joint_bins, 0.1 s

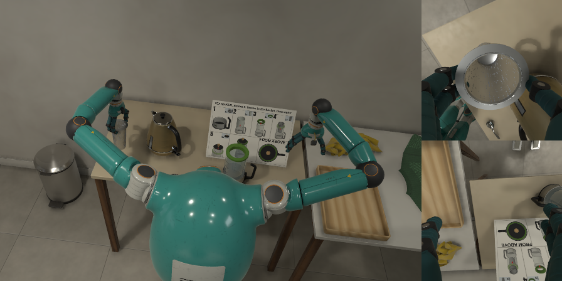R joints 121 103 -94 115 -65 98 126, 341 -381 336, 0 0 -100, 0 100 0, 126, tips 0 -75 146, 12 74 147, -12 74 147. L joints 85 84 -79 80 -78 84 -10, 485 467 190, 0 0 -100, 91 -41 0, 72, tips 0 50 145, 12 -39 147, -12 -38 147. Torso joints 485. Base. Camera -759 -10 1469, 69 2 -72, 10 -99 7

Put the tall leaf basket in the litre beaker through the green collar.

128 128 128 128 128 128 128 255 128 128 128 128 128 128 128 128 128 132 129 130 140 128 131 141 115 128 128 128 128 128 128 128 128 128 128 128 128 128
